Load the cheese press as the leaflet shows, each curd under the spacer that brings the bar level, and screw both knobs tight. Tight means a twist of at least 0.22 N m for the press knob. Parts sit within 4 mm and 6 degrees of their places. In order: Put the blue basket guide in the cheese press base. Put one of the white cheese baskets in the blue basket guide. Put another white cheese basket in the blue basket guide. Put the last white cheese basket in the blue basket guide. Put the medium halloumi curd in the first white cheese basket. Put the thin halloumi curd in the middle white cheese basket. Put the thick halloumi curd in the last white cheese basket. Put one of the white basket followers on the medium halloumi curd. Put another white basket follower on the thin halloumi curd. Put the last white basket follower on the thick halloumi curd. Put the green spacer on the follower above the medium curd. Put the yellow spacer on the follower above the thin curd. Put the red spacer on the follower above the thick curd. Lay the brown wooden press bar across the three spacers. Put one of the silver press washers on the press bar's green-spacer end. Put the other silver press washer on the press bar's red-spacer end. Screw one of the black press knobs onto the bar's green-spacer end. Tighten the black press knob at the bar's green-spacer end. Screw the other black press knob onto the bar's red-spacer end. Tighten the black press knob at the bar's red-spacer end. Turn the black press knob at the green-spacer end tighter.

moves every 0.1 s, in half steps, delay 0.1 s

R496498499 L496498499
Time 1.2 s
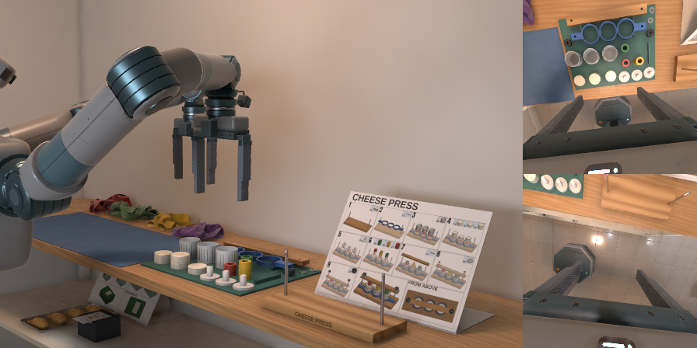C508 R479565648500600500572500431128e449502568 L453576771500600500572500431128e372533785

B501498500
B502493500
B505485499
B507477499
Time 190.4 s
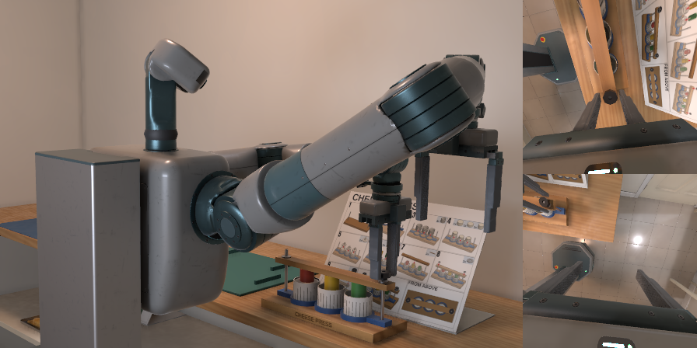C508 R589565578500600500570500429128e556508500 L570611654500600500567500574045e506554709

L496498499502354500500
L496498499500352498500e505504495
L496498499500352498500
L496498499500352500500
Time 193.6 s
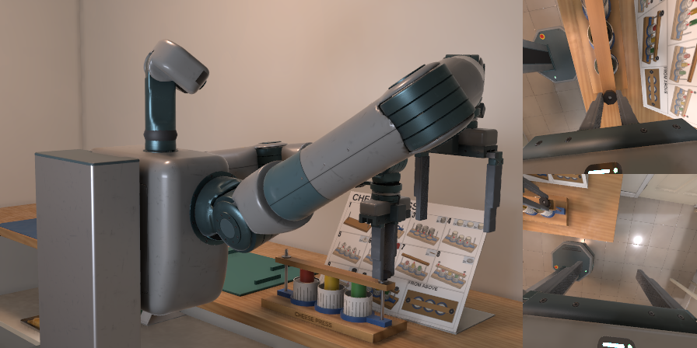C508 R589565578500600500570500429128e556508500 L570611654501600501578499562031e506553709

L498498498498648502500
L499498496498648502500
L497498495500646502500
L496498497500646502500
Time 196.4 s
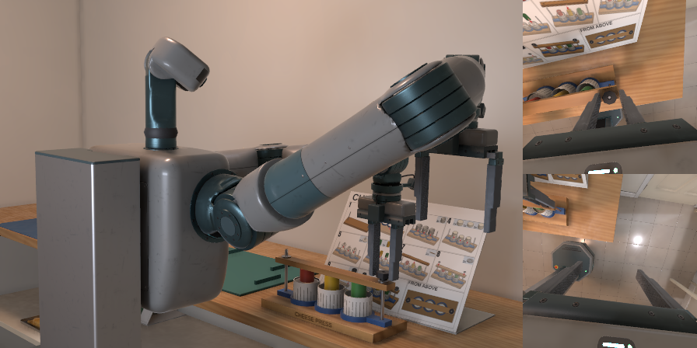C508 R589565578500600500570500429128e556507500 L570611653500600499575500433045e506554709

L498498500500352500500
L496498499500354500500
L496498501500354500500e503506496
L496498501502354500500
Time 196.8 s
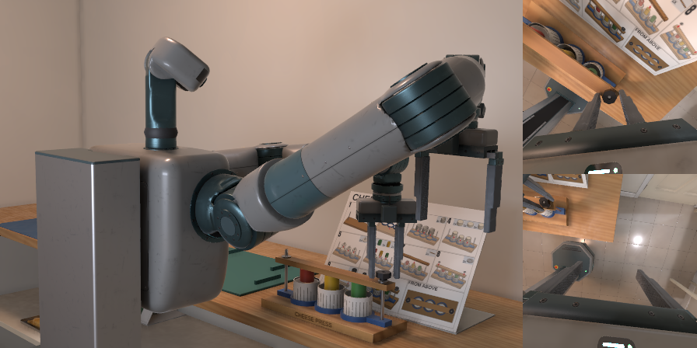C508 R589565578500600500570500429128e556507500 L571611653500600499599500511045e506554709

L496498501502352500500
L496498499500352500500
L496498499500352500500
L496498501500354500500
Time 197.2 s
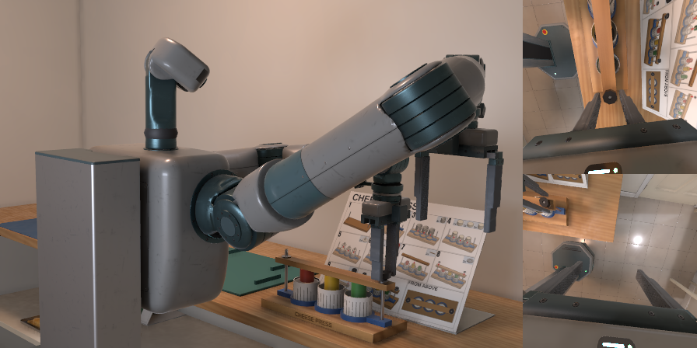C508 R589565578500600500570500429128e556507500 L570611653500600500559500581045e506554709

L498498502502354500500
L498498502502354500500
L498498500502352500500
L496498499500352498500
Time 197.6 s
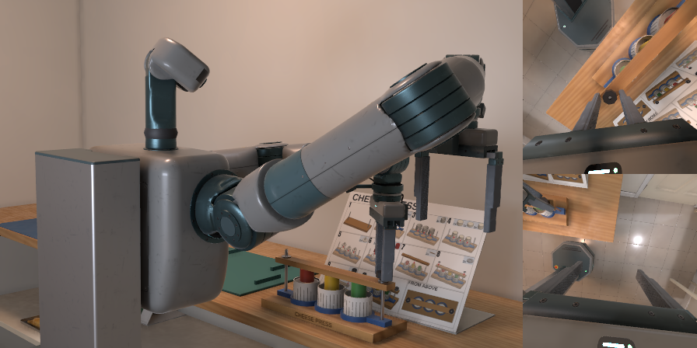C508 R589565578500600500570500429128e556507500 L571611654499600500480500598045e506553709

L496498499500352498500e503504496
L496498501500354500500
L496498499500354500500
L498496500500354500500
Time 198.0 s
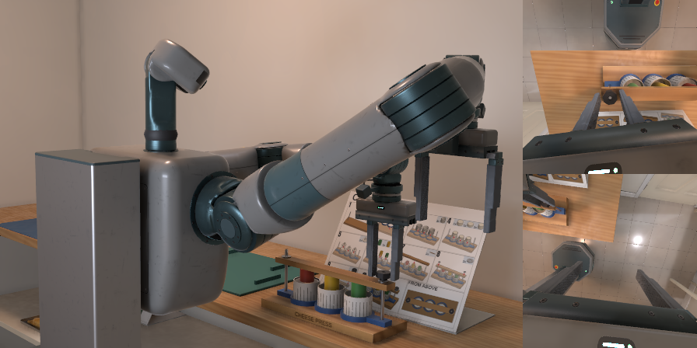C508 R589565578500600500570500429128e556508500 L570611654499600500414500551045e506553709

L498498500502360500500
L498498500502400500500
L496498499500444500500
hold
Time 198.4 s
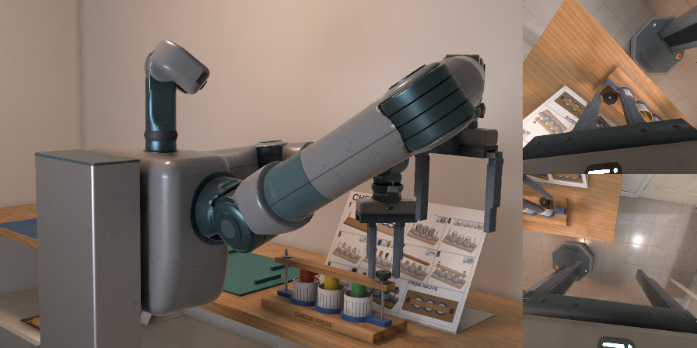C508 R589565578500600500570500429128e556508500 L570611654499600500401499483045e506552709

hold
hold
hold
L498498500500514500476
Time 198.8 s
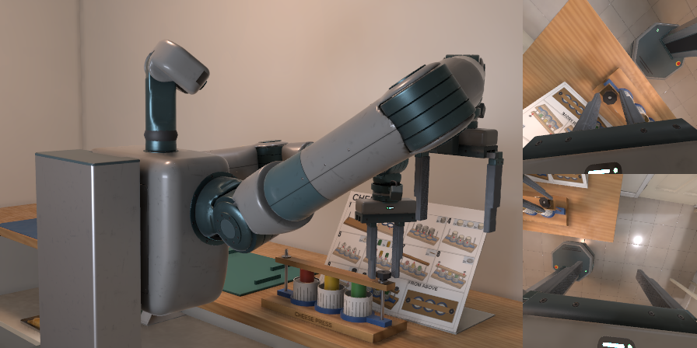C508 R589565578500600500570500429128e556508500 L570611654499600500402499478045e506552709

L498498500500532500500
L498498500500570500500
L498498500500606500500
L498498500500632500500
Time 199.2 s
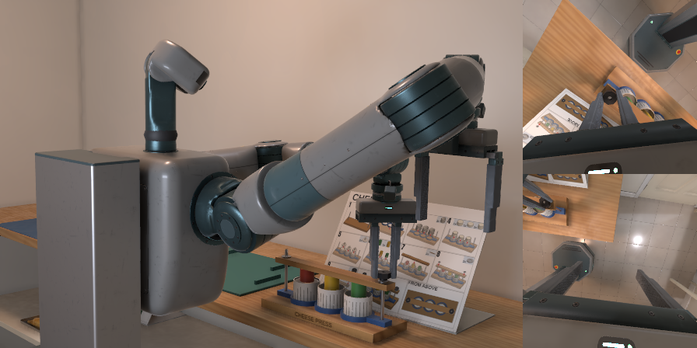C508 R589565578500600500570500429128e556508500 L570611654499600500400499501031e506552709

L498498500500644500500
L498498500500646500500
L498498502498646500500
L498498502498646500500
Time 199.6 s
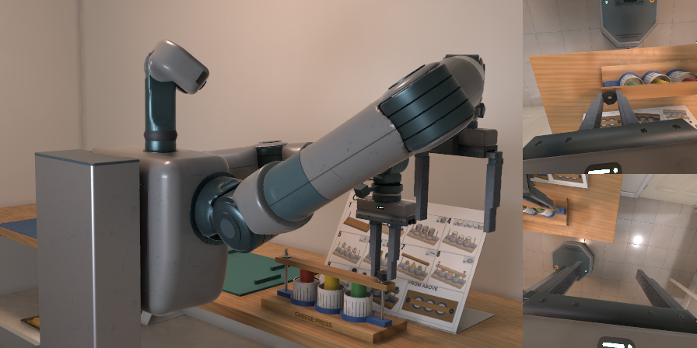C508 R589565578500600500570500429128e556508500 L570611654499600501431499572031e506553708

L498498500498648500500
L498498500498648500500
L498498500498648500500
L498498500498646500500
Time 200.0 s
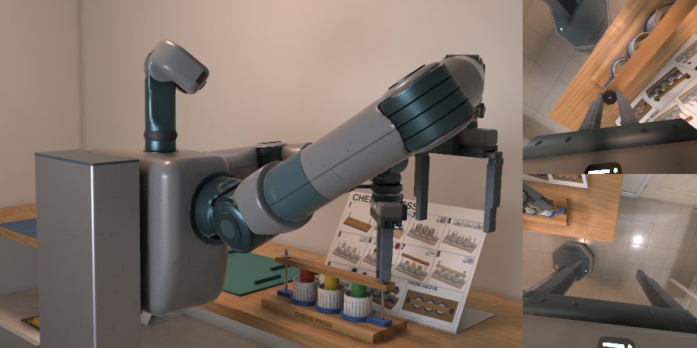C508 R589565578500600500570500429128e556508500 L570611654500600501507499600031e506553709

L498498500498646500500
L498498498498648500500
L496498497498648502500
L496498497498648502500
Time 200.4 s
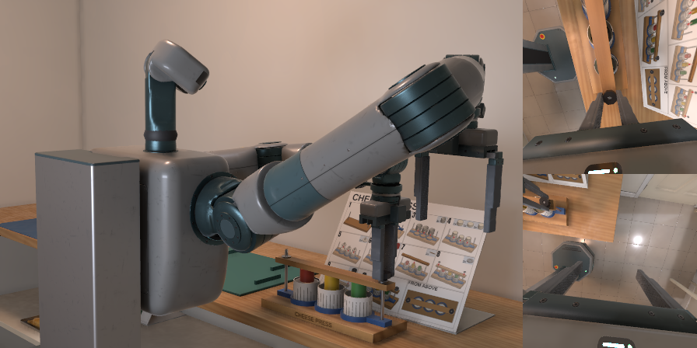C508 R589565578500600500570500429128e556508500 L570611654500600501578499562031e506553709

L496498499498648502500
L496498499498648502500
L496498497498648502500
L496498497498646502500
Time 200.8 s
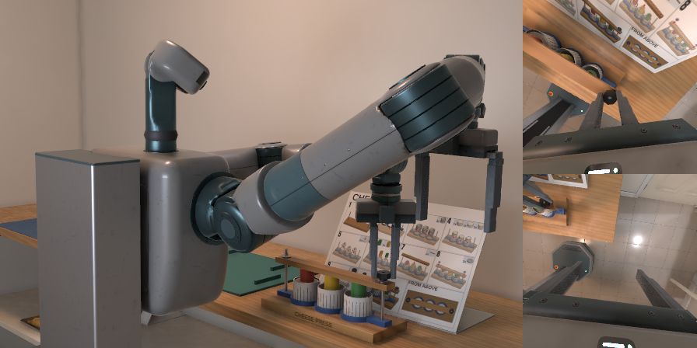C508 R589565578500600500570500429128e556508500 L570611654501600500599499483031e506554709

L496498497500646502500
L496498497500646502500
L496498499500648502500e503510495
L496498499500648502500
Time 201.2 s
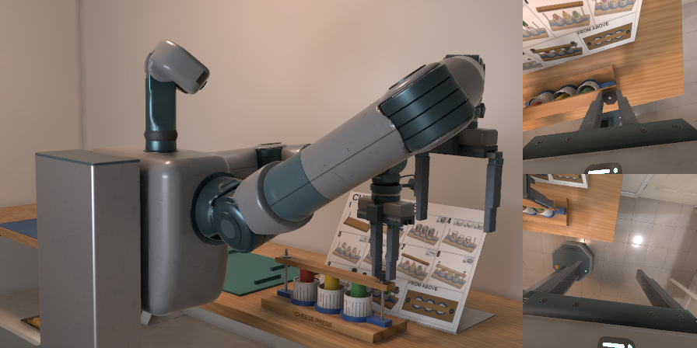C508 R589565578500600500570500429128e556508500 L570611654501600499555499416031e506554709

L496498499500648502500
L496498499502648502500
L496498499502640500500
L496498499502600500500
